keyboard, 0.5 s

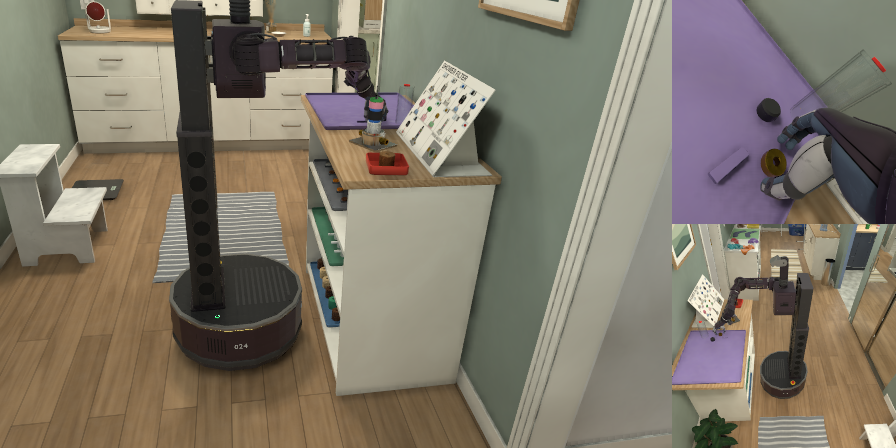R 172 575 1975, 0 100 0, 90 0 44, 45, tips 13 11 105, 20 68 105, 5 69 105, -9 34 55, -18 33 50. Base. Camera 1463, 2 46 89, 100 -5 0

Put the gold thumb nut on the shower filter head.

> f7 x20 thumb 0 0 1 index 1 -6 1 middle 0 -5 2 ring 0 0 1 little 0 0 2
